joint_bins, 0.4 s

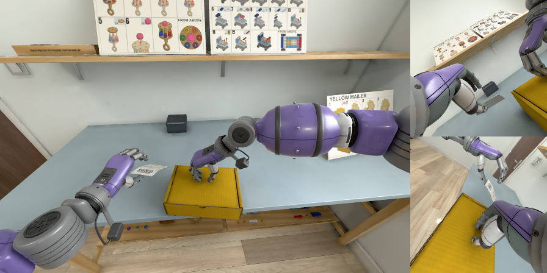R joints 126 34 -107 101 103 -40 -21, 491 3 87, 0 -2 -100, 17 99 -2, 21, tips 15 29 124, 20 64 125, 4 65 125, -13 66 121. L joints 33 69 -29 141 -23 -48 82, 490 202 142, 70 -11 -71, -70 11 -71, 41, tips 15 -19 125, 21 -75 125, 4 -75 125, -12 -76 122. Torso joints 361. Base. Head 0 36. Camera 194 0 477, 81 0 -58, 0 -100 0

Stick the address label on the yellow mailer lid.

131 129 132 129 130 123 129 57 128 128 128 129 129 128 128 128 128 128 128 128 128 128 128 128 128 128 128 108 128 128 127 128 128 128 128 128 128 128 128 128 128 128 128 128 128 128
